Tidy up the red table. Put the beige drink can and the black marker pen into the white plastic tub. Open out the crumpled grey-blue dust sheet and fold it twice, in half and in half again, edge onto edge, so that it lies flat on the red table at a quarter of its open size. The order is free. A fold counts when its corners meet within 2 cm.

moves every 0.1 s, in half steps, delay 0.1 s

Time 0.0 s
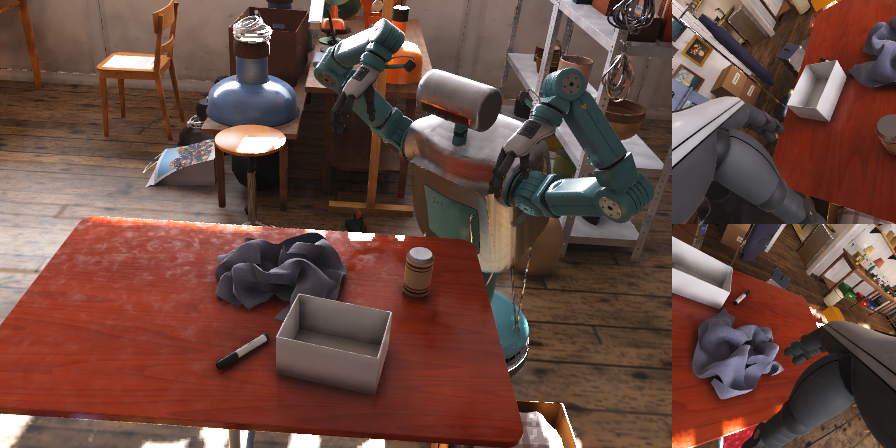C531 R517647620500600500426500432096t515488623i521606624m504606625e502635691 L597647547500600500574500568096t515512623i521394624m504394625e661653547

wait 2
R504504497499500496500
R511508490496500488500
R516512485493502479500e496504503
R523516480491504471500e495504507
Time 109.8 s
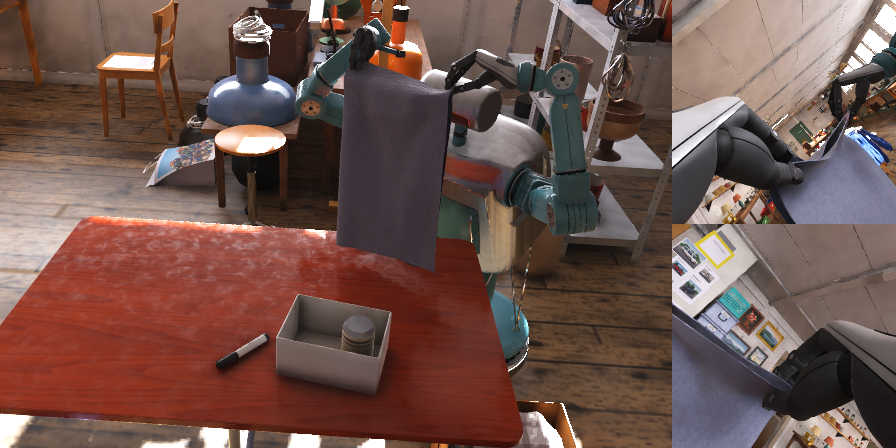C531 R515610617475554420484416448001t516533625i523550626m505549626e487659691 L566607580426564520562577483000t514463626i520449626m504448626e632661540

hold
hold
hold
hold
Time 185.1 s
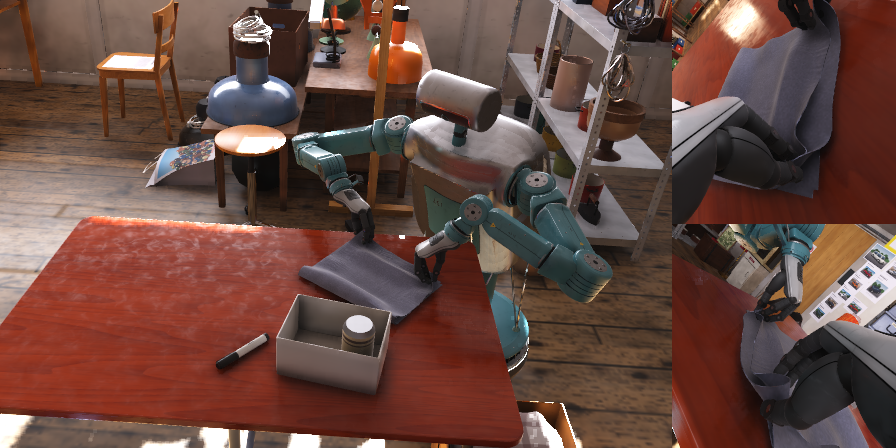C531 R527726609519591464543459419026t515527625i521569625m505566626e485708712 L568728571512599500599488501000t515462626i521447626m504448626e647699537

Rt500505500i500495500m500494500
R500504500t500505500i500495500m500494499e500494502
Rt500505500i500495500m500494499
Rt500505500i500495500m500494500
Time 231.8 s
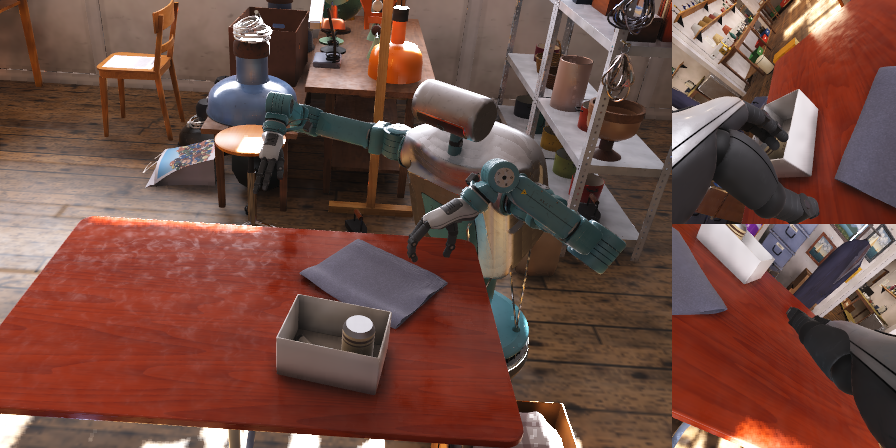C531 R462698629497599486479486403028t555604574i527643597m504650606e483688721 L558686534487599495593514535070t515496624i521410625m504411625e648679536

hold
hold
hold
hold
hold
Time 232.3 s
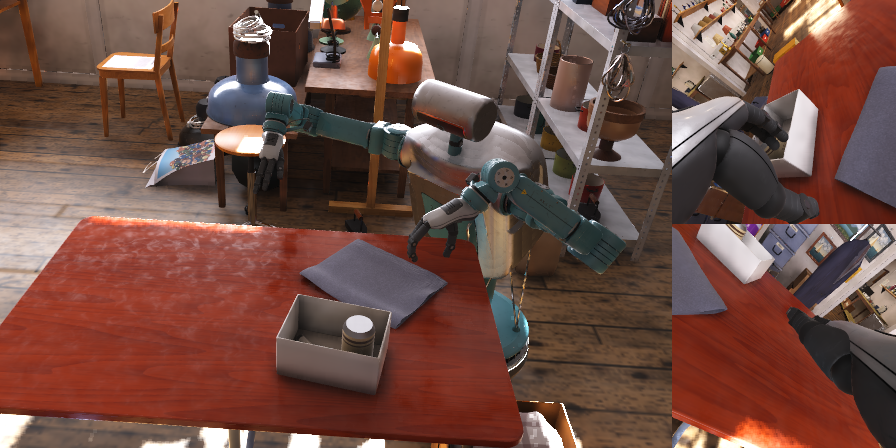C531 R462698629497599486479486403028t555604574i527643597m504650606e483688721 L558686534487599495593514535070t515496624i521410625m504411625e648679536

hold
hold
hold
hold
hold
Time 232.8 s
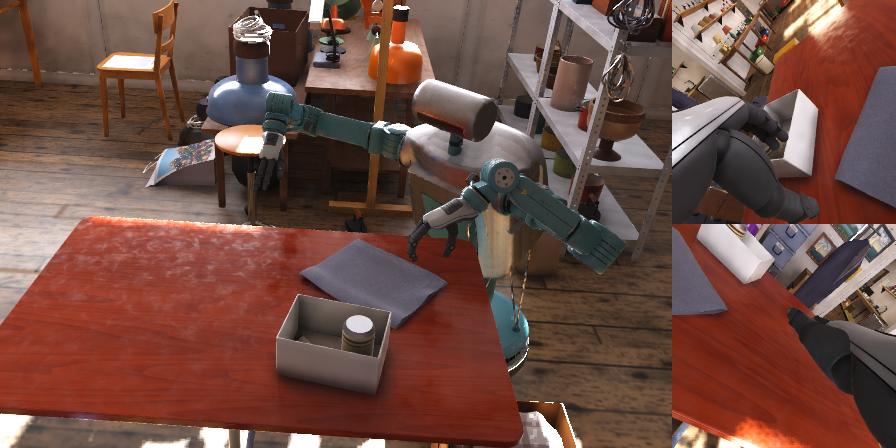C531 R462698629497599486479486403028t555604574i527643597m504650606e483688721 L558686534487599495593514535070t515496624i521410625m504411625e648679536

Rm500499500
Rm500503496
Rm500504495
hold
hold
hold
hold
hold
hold
hold
hold
hold
hold
hold
hold
hold
hold
hold
hold
hold
hold
hold
hold
hold
hold
hold
hold
hold
hold
hold
hold
hold
hold
Rm500499500
Rm500503496
Rm500504495
hold
hold
hold
hold
hold
hold
hold
hold
hold
hold
hold
hold
hold
hold
hold
hold
hold
hold
hold
hold
hold
hold
hold
hold
hold
hold
hold
hold
hold
hold
Rm500499500
Rm500503496
Rm500504495
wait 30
Rm500499500
Rm500503496
Rm500504495
hold
hold
hold
hold
hold
hold
hold
hold
hold
hold
hold
hold
hold
hold
hold
hold
hold
hold
hold
hold
hold
hold
hold
hold
hold
hold
hold
hold
hold
Rm500499500
Rm500503496
Rm500504495
done
